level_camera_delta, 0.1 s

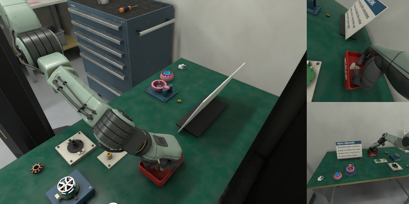R 29 551 336, 0 100 0, 95 0 32, 9, tips 23 36 128, 24 75 131, 8 54 76, -13 51 68. Base. Camera 569, 0 66 75, 100 -1 0

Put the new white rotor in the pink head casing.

R499470500500500500498t499501500i499501500m500498509r500498505 B500500500
